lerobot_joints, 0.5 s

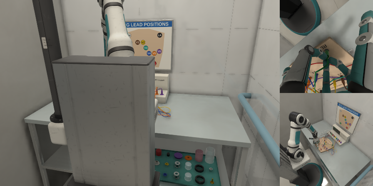R joints -29 26 131 0 23 29, 398 191 63, 0 0 -100, 100 -1 0, 5, tips 0 -11 133, 113 -37 129, 8 10 133, -5 6 134, -112 -37 129. Torso joints 753. Base. Camera -580 -215 570, 91 23 -35, 23 -97 -3
{"j1.pos": -29.2, "j2.pos": 25.9, "j3.pos": 130.6, "j4.pos": 0.4, "j5.pos": 23.3, "j6.pos": 29.3, "grip.pos": 3, "thumb_x.pos": 0.0, "thumb_y.pos": -11.2, "thumb_z.pos": 133.2, "index_x.pos": 112.9, "index_y.pos": -36.7, "index_z.pos": 129.0, "middle_x.pos": 8.0, "middle_y.pos": 9.9, "middle_z.pos": 133.3, "ring_x.pos": -4.7, "ring_y.pos": 5.9, "ring_z.pos": 133.5, "little_x.pos": -112.4, "little_y.pos": -36.7, "little_z.pos": 129.2, "t1.pos": 753.1, "forward.pos": 0.0, "left.pos": 0.0, "turn_left.pos": 0.0}

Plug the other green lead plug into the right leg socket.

{"j1.pos": -29.3, "j2.pos": 27.0, "j3.pos": 130.5, "j4.pos": 0.4, "j5.pos": 22.4, "j6.pos": 29.3, "grip.pos": 0, "thumb_x.pos": 0.0, "thumb_y.pos": -4.5, "thumb_z.pos": 129.2, "index_x.pos": 108.0, "index_y.pos": -35.1, "index_z.pos": 133.4, "middle_x.pos": 3.6, "middle_y.pos": 4.5, "middle_z.pos": 129.5, "ring_x.pos": -2.4, "ring_y.pos": 3.4, "ring_z.pos": 129.0, "little_x.pos": -107.2, "little_y.pos": -34.5, "little_z.pos": 133.9, "t1.pos": 752.9, "forward.pos": 0.0, "left.pos": 0.1, "turn_left.pos": 0.0}
